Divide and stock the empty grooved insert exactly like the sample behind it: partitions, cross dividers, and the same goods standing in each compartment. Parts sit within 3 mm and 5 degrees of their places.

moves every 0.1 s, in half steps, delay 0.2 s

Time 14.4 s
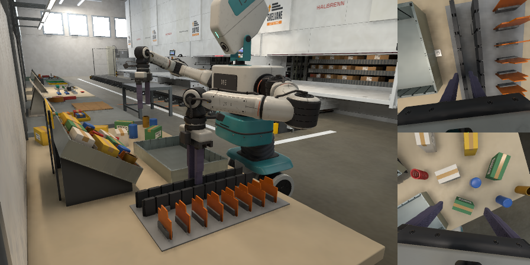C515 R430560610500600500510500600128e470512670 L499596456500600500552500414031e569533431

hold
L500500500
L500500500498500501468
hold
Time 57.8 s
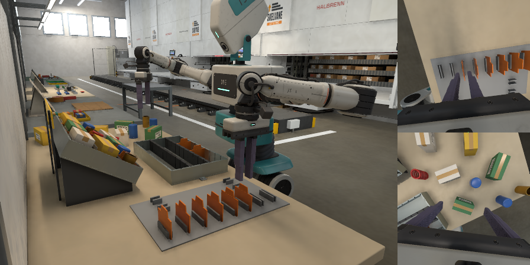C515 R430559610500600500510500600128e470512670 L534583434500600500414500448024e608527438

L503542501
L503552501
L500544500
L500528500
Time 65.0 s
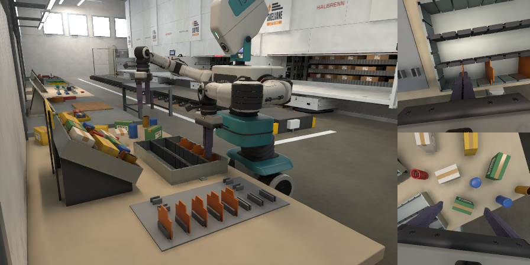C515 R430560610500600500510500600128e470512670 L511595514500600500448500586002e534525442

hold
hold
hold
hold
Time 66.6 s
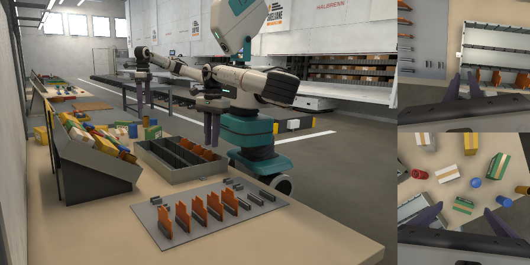C515 R430559610500600500510500600128e470512670 L513578495499600500426500568024e555518434

L509500440500462500500e561504492
L508500438499462498500e560500493
L508500438497464499500
L509500440498464501500
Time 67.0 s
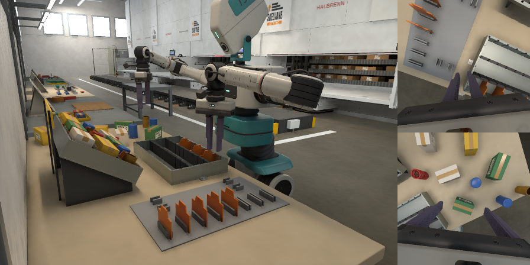C515 R430559610500600500510500600128e470512670 L516578479500600500409500541024e572520431

L509500440500464500500
L508500438500464500500
L508500438498464501500
L509500440497464499500
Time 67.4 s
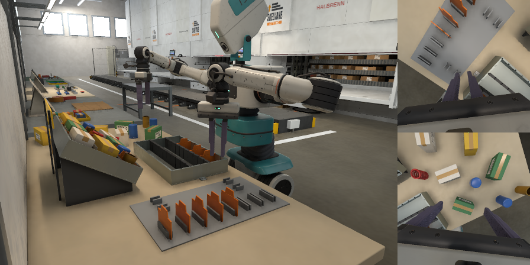C515 R430559610500600500510500600128e470512670 L517578468500600501402500518024e581522431

L509500440499464498500
L508500441500464500500
L509500440500464500500
L508500438498464501500
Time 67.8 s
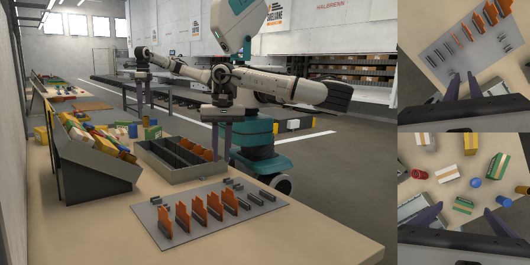C515 R430559610500600500510500600128e470512670 L519578454500600500401500489024e589524432

L508500438498464501500
L509500435500464500500
L510502433499466498500
L510510437497476499500
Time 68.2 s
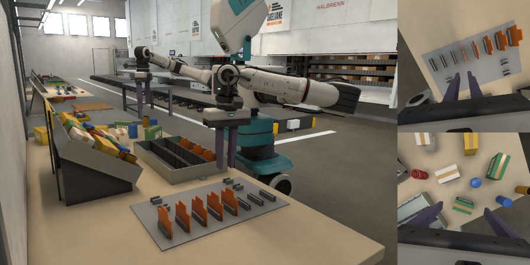C515 R430559610500600500510500600128e470512670 L521578440500600500407500462024e594525433

L507518448498488501500
L504520469
L503518489
L500512500
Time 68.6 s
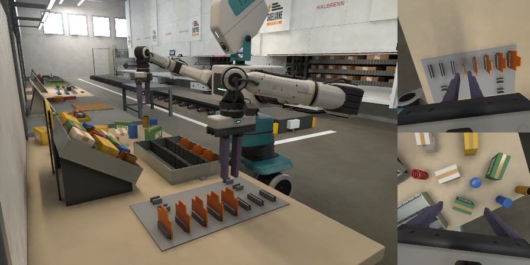C515 R430559610500600500510500600128e470512670 L523580428500600500414500449024e597526434

hold
L500502500
hold
L500500500
hold
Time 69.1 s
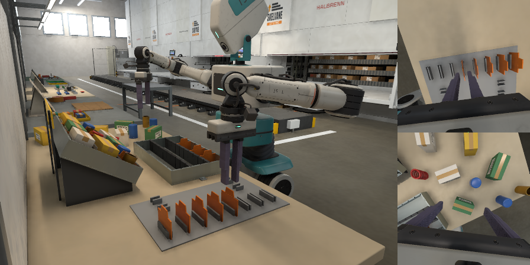C515 R430559610500600500510500600128e470512670 L523583427500600500414500449024e597526434

L500502500
L500512500
L503526501
L503544501
L500552500
L500542500
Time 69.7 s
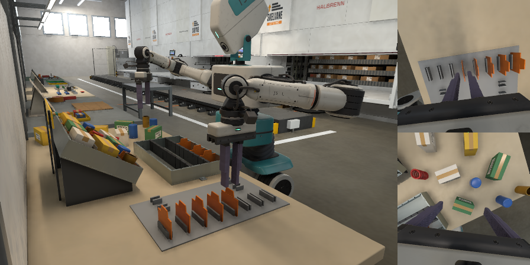C515 R430559610500600500510500600128e470512670 L523585427500600500414499449024e598526434

L500528500
hold
L500504500
L500500500
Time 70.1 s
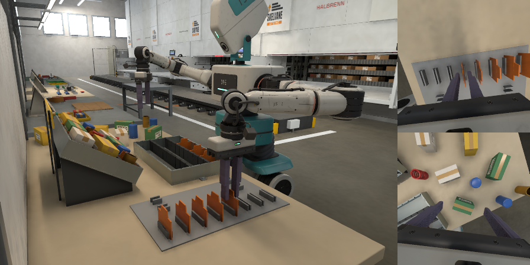C515 R430559610500600500510500600128e470512670 L523595427500600500414500449024e598527434

L500500500500500500476
hold
hold
hold
hold
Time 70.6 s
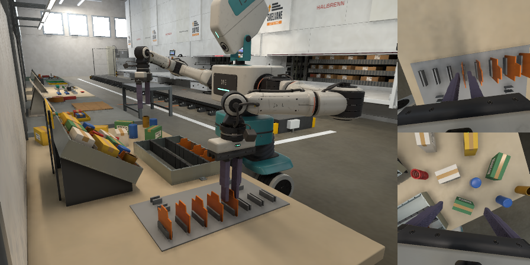C515 R430559610500600500510500600128e470512670 L523595427500600500414500449015e599527434

hold
L500492500
L500476500
L495454508
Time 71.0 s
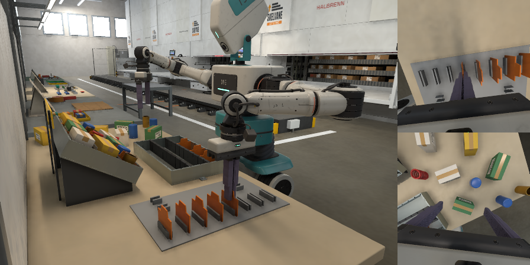C515 R430559610500600500510500600128e470512670 L523595427500600500414500449002e599527434

L491434520
L480432543499504498500
Re500502500 L467448571502514499500e458484489
L457468589502524499500
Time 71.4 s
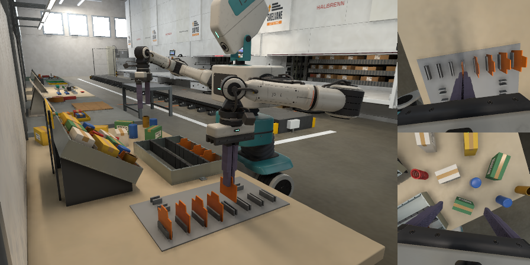C515 R430559610500600500510500600128e470512670 L522583431499600500414499449002e598526434

L453484594500532500500
L455496594500538500500
L455498594502540499500
L454498595502538499500
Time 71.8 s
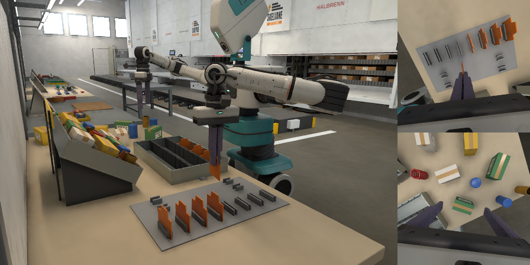C515 R430559610500600501510499600128e470512670 L512577450500600499405499467002e586523431

L454500595503538501500e418482505
L454500595503538501500
L455498594501538502500
L454500595501538502500
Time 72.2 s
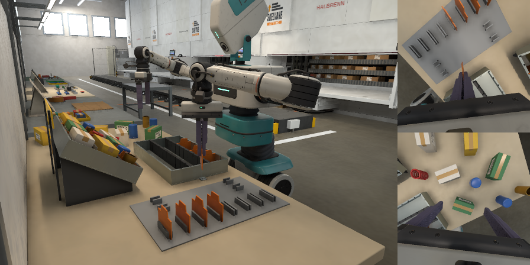C515 R430559610500600501510499600128e470512670 L503577471501600500400500497002e568521431

L453500594501538502500
L453498594501538502500e407490540
L454498595501538502500e409486548
L455498594500538500500e410490556
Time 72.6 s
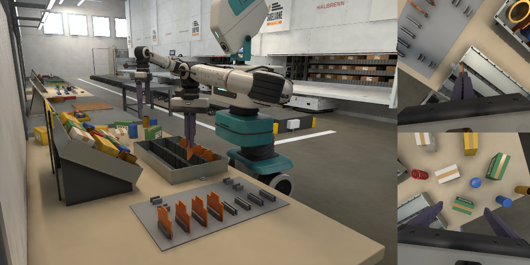C515 R430559610500600501510499600128e470512670 L492577492500600499403500526002e546518437

L454500593502538499500e416492562
L453500594503538501500
L454498595501538502500
L455498594501538502500
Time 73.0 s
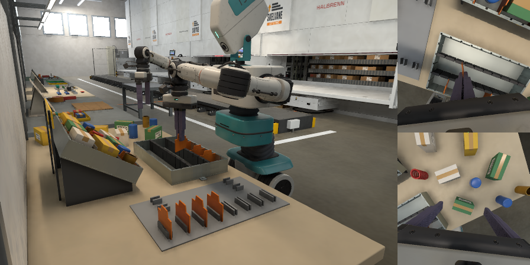C515 R430560610500600501510499600128e470512670 L482577513501600499415501553002e526516450

L454498593501540502500
L453500594502538503500
L453500598502534503500e453494591
L454504593501526502500
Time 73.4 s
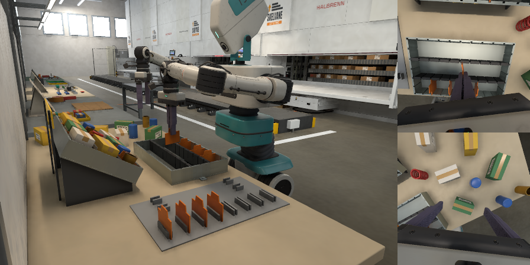C515 R430559610500600501510499600128e470512670 L471576537501600499438501578002e508516472

L459510578501514502500
L472518553501506502500
L488520522
L497516502
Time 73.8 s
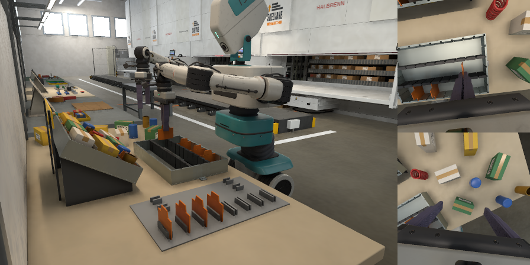C515 R430559610500600501510499600128e470512670 L463579554501600499449501586002e501517490

L499510498
hold
L500502500
hold
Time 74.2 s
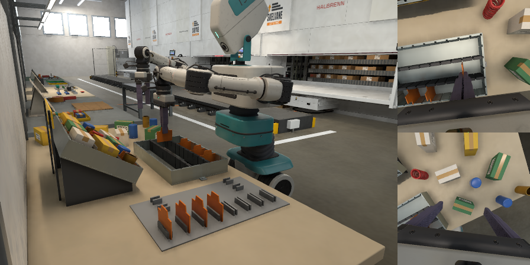C515 R430559610500600500510500600128e470512670 L463581555500600500449500586002e501518490

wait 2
L499502498
L497506499501498502500
L497512499
L500520500500500500500
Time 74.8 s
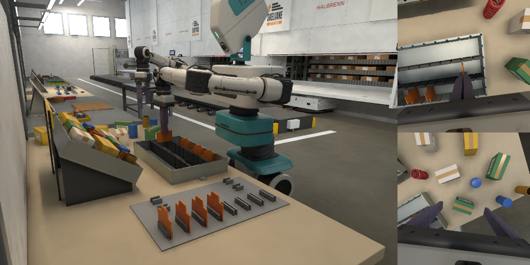C515 R430559610500600500510500600128e470512670 L462582554500600500448500586002e501518490

L500534500
L500544500
L500536500
L500524500
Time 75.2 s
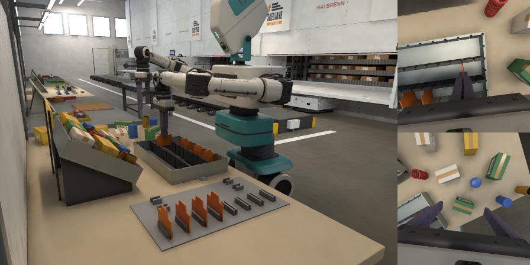C515 R430559610500600500510500600128e470512670 L462588554500600500448500585002e500521489

L500522500e500502500
L502522499e501504497
L500512500
L500506500
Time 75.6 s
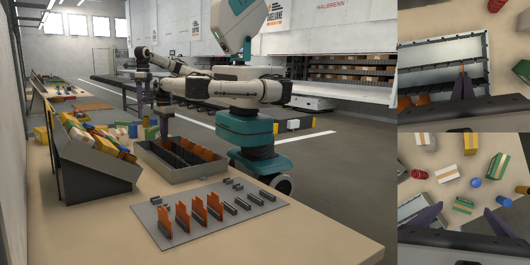C515 R430560610500600500510500600128e470512670 L462594554500600500448500586002e500524489

L500504500
hold
hold
L500500500500500500522
hold
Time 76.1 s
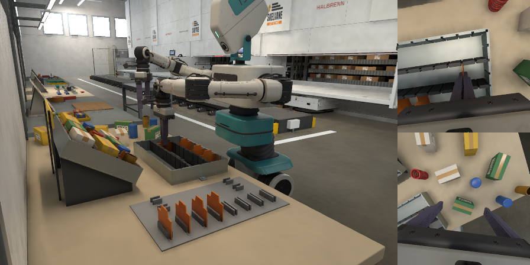C515 R430559610500600500510500600128e470512670 L462595554500600500448500586002e500525489

hold
hold
hold
hold
L500490500
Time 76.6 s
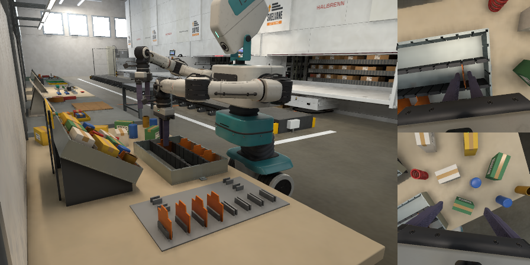C515 R430559610500600500510500600128e470512670 L462595554500600500448500586024e500525489

L500474500
L503450493
L508426479
L518426453500494500500
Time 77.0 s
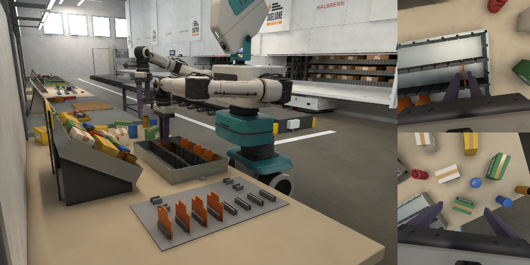C515 R430559610500600500510500600128e470512670 L462592554500600500448500586024e500523489

L529452423500484500500e530472427
L536478404499474498500e542480410
L538492398499466498500
L540500399499462498500
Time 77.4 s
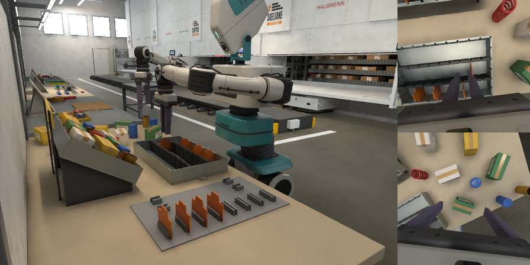C515 R430559610500600500510500600128e470512670 L466578544499600500443499582024e504517479

L540502399499462498500
L538502398499462498500
L538502398501462497500
L539500400501460497500e576500433
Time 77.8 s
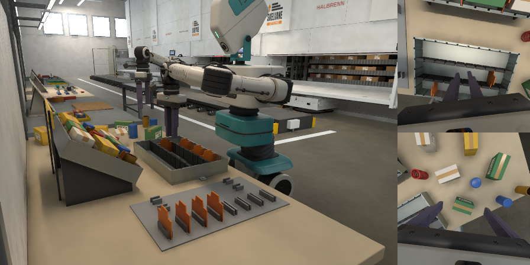C515 R430559610500600500510500600128e470512670 L475577522499600500423499564024e516516459

L539500400499460498500
L539500400499462498500
L539502400499462498500
L539500400499462498500
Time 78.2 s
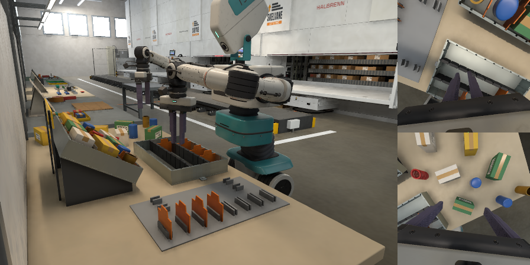C515 R430559610500600500510500600128e470512670 L483577500499600500408499538024e533517444

L537500401499462498500
L537500401499462498500e586500474
L539500400499462498500
L537498401499462498500
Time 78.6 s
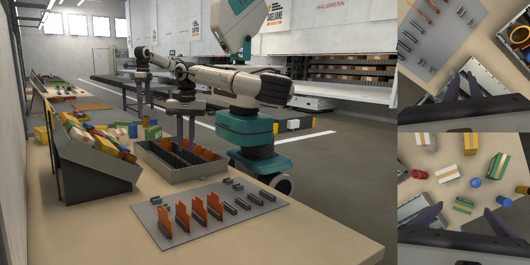C515 R430559610500600500510500600128e470512670 L491577478499600500400499510024e553520434

L537500401499462498500
L537502401498462501500
L539500400498462501500
L539500400499464498500
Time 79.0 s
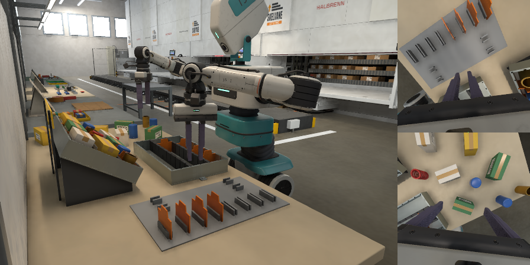C515 R430559610500600500510500600128e470512670 L499577455500600501402500481024e570521431

L538500398499466498500
L535504405497474499500e535498504
L530512420498486501500
L521518447
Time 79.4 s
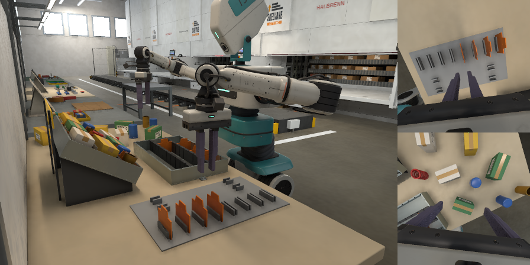C515 R430559610500600500510500600128e470512670 L509578430500600501412500452024e584523431

L508522476
L501518494
L498510501
hold
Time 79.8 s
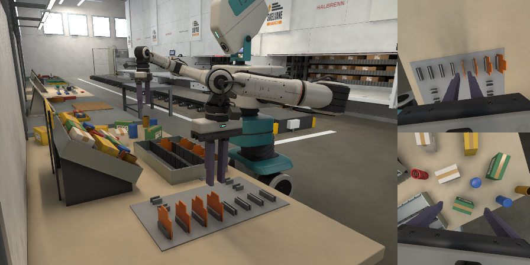C515 R430559610500600500510500600128e470512670 L513581421499600501414500449024e587524431

hold
L500500500
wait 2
L501514502
L501528502
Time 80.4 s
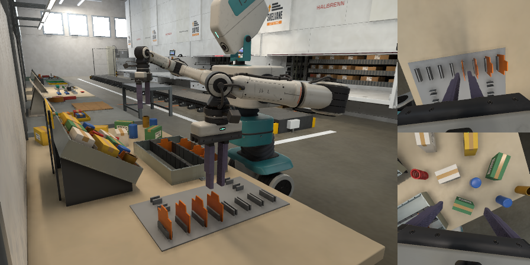C515 R430559610500600500510500600128e470512670 L512582421499600500414499449024e587524431

L500544500
L500552500
L500544500
L500528500
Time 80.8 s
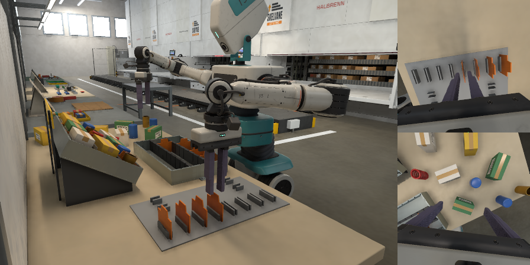C515 R430559610500600500510500600128e470512670 L513588421499600500414499449024e587525431

L500512500
hold
hold
L500500500500500500476
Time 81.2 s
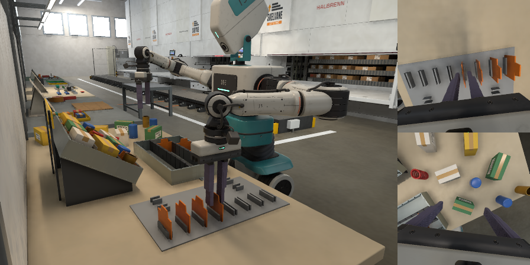C515 R430559610500600500510500600128e470512670 L513595421499600500414499449024e587527431

hold
hold
hold
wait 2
L500492500
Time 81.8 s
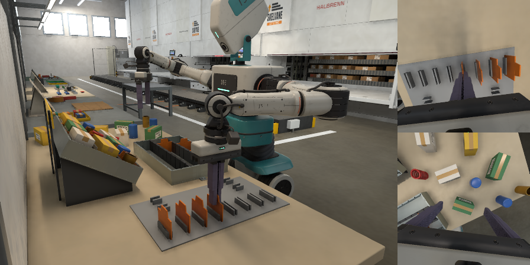C515 R430559610500600500510500600128e470512670 L513595421499600500414499449002e587527431

L500476500
L497456507
L495436518
L486434542499506498500
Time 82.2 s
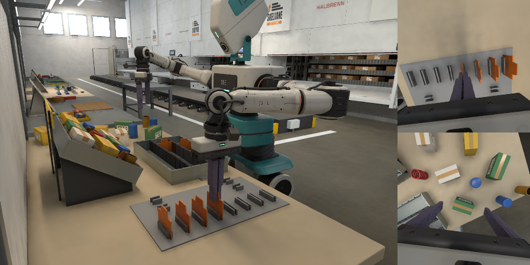C515 R430559610500600500510500600128e470512670 L512591421499600500414499449002e587526431

L477446572501516497500
L470466587502526499500
L470484587502534499500e463488497
L471494585500538500500e461486498
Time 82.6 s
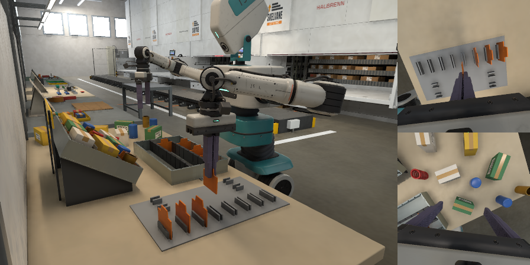C515 R430559610500600500510500600128e470512670 L509578433500600499410500456002e584524431

L471498585500538500500e455488500
L471500585502538499500
L471500585503538501500
L471500585503538501500
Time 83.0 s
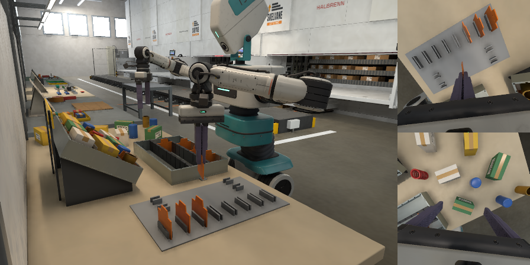C515 R430560610500600501510499600128e470512670 L502577452500600499401500483002e575521431

L471498585500538500500
L469498586500536500500e435486513
L471500585501536502500
L471498585503538501500
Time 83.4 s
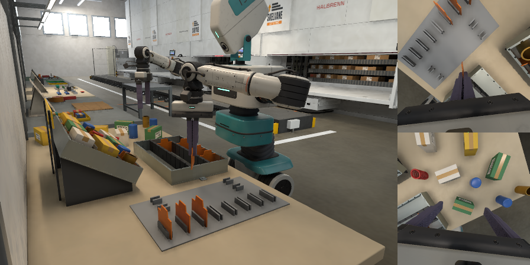C515 R430559610500600501510499600128e470512670 L496577471500600499401500512002e561520432

L471498585502538499500
L471500585500538500500
L471500585501538502500
L471498585501536502500e433490540
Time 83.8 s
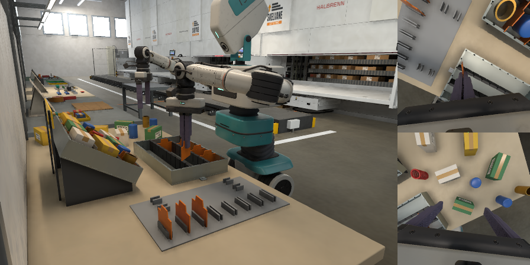C515 R430559610500600501510499600128e470512670 L489577490501600499408501540002e545518437

L471498585501536502500e431490548
L471500585500538500500e433494552
L471500585502538499500e435496558
L469498586501536502500e438498563
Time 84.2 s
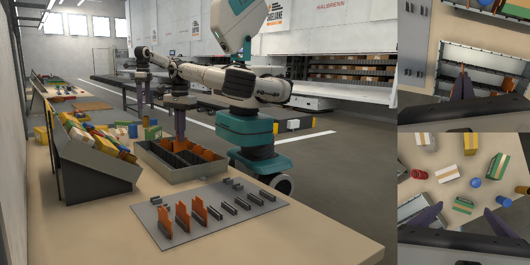C515 R430559610500600501510499600128e470512670 L483576508500600499424500565002e529516447

L468500591501534502500e441496568
L470504587501528502500
L474512575501516502500
L483518551501506502500
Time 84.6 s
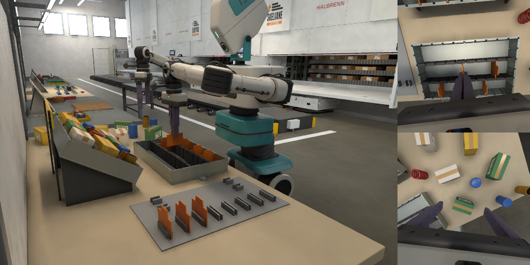C515 R430559610500600501510499600128e470512670 L476577528501600499444501583002e515515461

L491520523
L496516505
L500510500
L502504499
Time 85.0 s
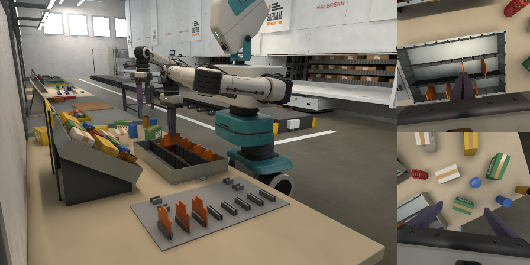C515 R430559610500600501510499600128e470512670 L473580537500600499448500585002e508517471

hold
hold
L500504500500502500500
L500506500
L500512500
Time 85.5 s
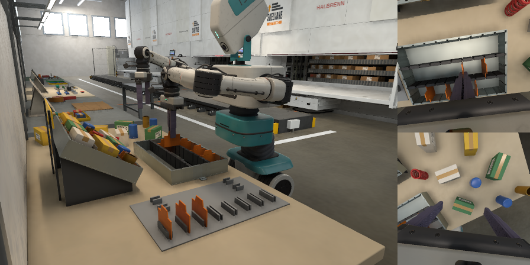C515 R430559610500600500510500600128e470512670 L473581537500600500448500585002e508518471

L500520500
L500534500
L500544500502500499500
L500538500
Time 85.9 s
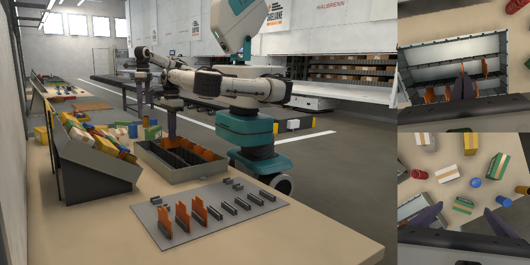C515 R430559610500600500510500600128e470512670 L473584537500600500449500586002e508519471

L500526500
L500520500
L500520500
L500514500
